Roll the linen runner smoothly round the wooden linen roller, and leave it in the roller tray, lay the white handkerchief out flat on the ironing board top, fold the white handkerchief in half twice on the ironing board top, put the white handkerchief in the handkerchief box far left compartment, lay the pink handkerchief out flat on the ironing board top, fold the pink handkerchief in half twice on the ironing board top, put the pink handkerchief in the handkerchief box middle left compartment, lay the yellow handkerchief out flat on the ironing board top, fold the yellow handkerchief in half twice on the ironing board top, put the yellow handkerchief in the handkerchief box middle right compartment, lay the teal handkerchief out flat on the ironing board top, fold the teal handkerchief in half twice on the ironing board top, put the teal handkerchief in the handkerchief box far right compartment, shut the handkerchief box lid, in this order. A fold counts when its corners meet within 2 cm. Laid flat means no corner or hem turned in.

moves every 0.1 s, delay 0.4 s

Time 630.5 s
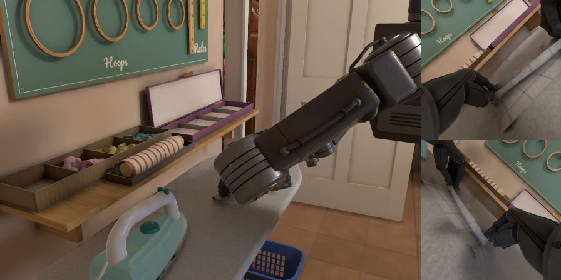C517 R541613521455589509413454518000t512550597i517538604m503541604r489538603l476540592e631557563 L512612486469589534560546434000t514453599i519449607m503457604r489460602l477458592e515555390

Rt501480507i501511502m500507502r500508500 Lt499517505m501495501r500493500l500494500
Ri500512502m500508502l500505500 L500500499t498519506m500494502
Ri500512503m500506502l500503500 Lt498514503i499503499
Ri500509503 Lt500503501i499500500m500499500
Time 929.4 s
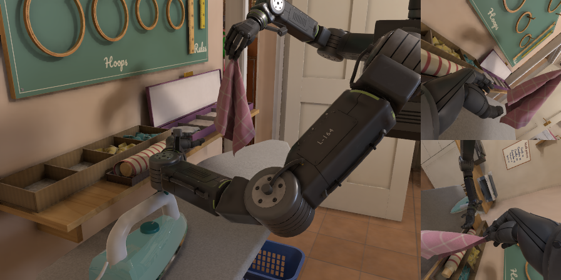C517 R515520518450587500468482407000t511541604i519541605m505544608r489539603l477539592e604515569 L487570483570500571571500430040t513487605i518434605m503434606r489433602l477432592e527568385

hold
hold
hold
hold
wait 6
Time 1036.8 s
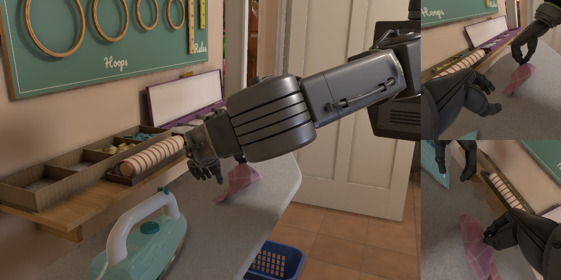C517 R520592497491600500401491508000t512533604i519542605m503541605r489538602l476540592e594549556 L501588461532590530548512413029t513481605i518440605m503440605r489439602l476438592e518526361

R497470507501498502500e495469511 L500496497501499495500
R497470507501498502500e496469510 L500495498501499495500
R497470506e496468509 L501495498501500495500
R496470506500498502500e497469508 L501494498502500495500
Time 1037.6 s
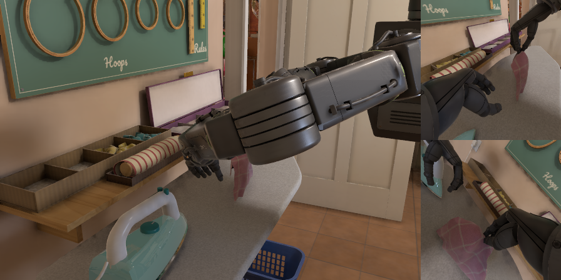C517 R519577500488599501401488506000t512533604i519542605m503541605r489538602l476540592e592537560 L501585460539586533549511414029t513481605i518440605m503440605r489439602l476438592e519526360

R496469508500498502500 L502494500501499495500
R495469508500498503500 L502494500502499495500
R495469508500498503500 L502494500502499495500
R493469509500498503500 L502493500502500496500
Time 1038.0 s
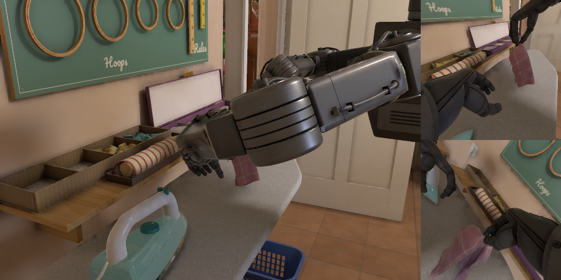C517 R517567502486599500401486504000t512533604i519542605m503541605r489538602l476540592e592529562 L501583459544583535550510414029t513481605i518440605m503440605r489439602l476438592e520526359

R492469509500498503500e502482503 L503493500502500496500
R491469509500499503500 L503492500502500496500
R491469509500499503500 L503492501501499496500
R491469509500498503500 L502491501501499495500
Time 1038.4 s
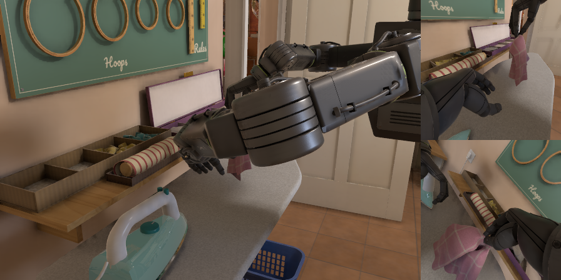C517 R515558505483599500401483502000t512533604i519542605m503541605r489538602l476540592e593525563 L502581459548580537552508415029t513481605i518440605m503440605r489439602l476438592e520526359

R491469509500498503500 L503491502501499495500
R491469510500498503500 L503491502502499495500
R490468510500498504500 L504491502502499496500
R490468509 L504491501502499496500
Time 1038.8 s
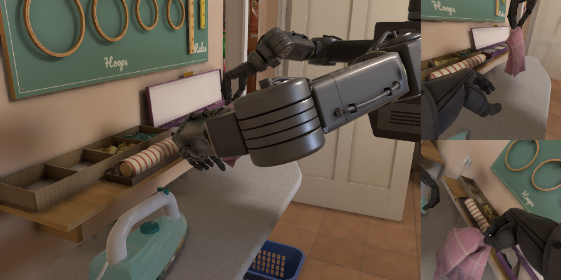C517 R512548507481598500402481500000t512533604i519542605m503541605r489538602l476540592e593519564 L502579460551577538552507415029t513481605i518440605m503440605r489439602l476438592e520526358

R490469507500498503500 L504491502502499496500
R492476505500499503500 L503493501
L502496501501500498500
hold
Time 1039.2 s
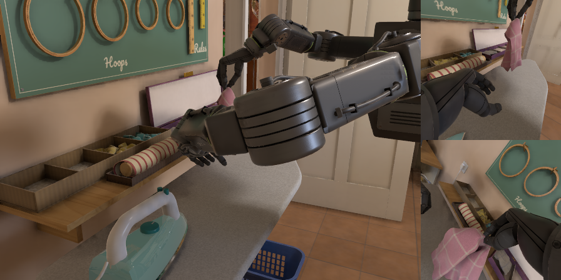C517 R509538510478598499403478498000t512533604i519542605m503541605r489538602l476540592e593515564 L503576460555574540553506416029t513481605i518440605m503440605r489439602l476438592e520526358

hold
R501499500
hold
hold
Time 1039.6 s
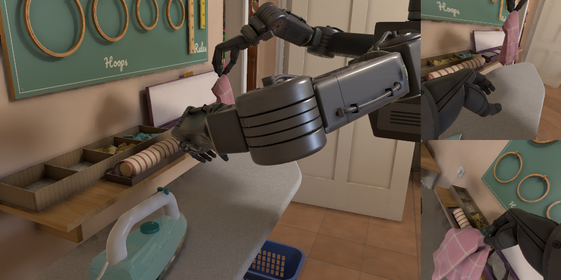C517 R505530512475597499403475497000t512533604i519542605m503541605r489538602l476540592e593512564 L504573461557571541554505416029t513481605i518440605m503440605r489439602l476438592e521525358

hold
hold
hold
hold
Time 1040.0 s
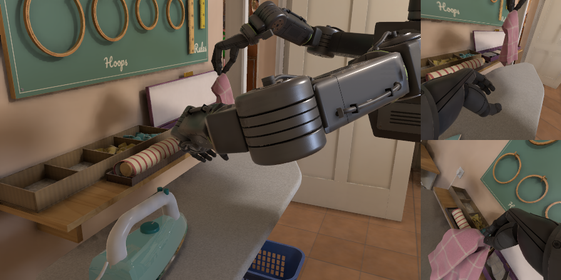C517 R505530512475597499403475497000t512533604i519542605m503541605r489538602l476540592e593512564 L504573461557571541554505416029t513481605i518440605m503440605r489439602l476438592e520526358

hold
hold
hold
hold
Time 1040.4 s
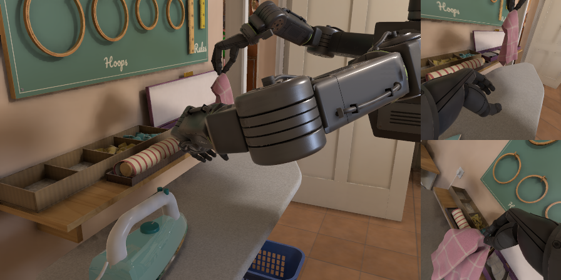C517 R505529512475597499403475497000t512533604i519542605m503541605r489538602l476540592e593512564 L504573461557571541554505416029t513481605i518440605m503440605r489439602l476438592e520526358

hold
hold
hold
hold
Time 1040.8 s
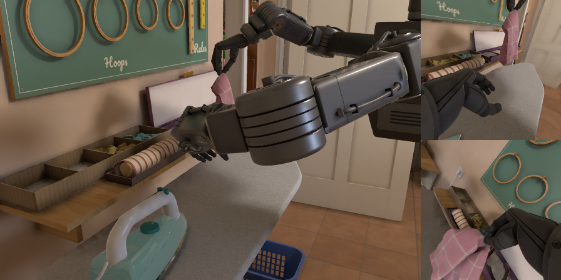C517 R505529512475597499403475497000t512533604i519542605m503541605r489538602l476540592e593512564 L504573461557571541554505416029t513481605i518440605m503440605r489439602l476438592e520526358

L498500506504498495500
L495500513508496490500
L494500519512495486500
L493499521514494484500r500501500
L494499522514494483500
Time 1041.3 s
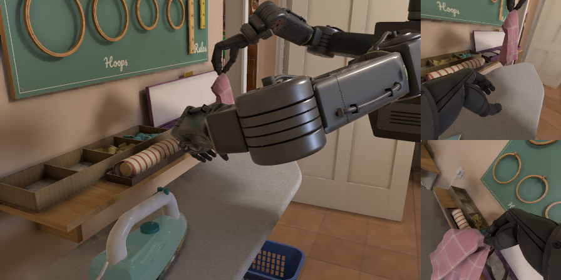C517 R505529512475597499403475497000t512533604i519542605m503541605r489538602l476540592e593512564 L504573461557571541554505416029t513481605i518440605m503440605r489439602l476438592e520526358

L495499521515493483500e500530513
L497500521515493483500e503534513
L498500520515493483500e506538512
L499500520514493483500e508539513
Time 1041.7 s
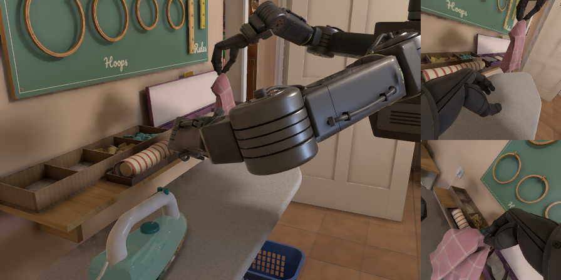C517 R505530512475597499403475497000t512533604i519542605m503541605r489538602l476540592e593512564 L502572467564557552559507419029t513481605i518440605m503440605r489440602l476438592e519530361

L501500520514494483500t500499500i500501500l501501500e510540513
L503499520514494483500m500501500e512541514
Re500497500 L504499520515494483500e515542515
L505499519515493483500e518542516
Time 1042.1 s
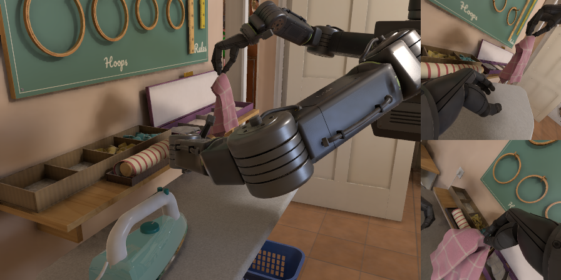C517 R505530512475597499403475497000t512533604i519542605m503541605r489538602l476540592e593512564 L501571473569536563565507425029t513481605i518440605m503440605r489440602l476438592e519539365

L505499518515493483500e521542517
L507499517513494485500e522539517
L509499517511495486500e521535517
L510498519509496488500e520532518
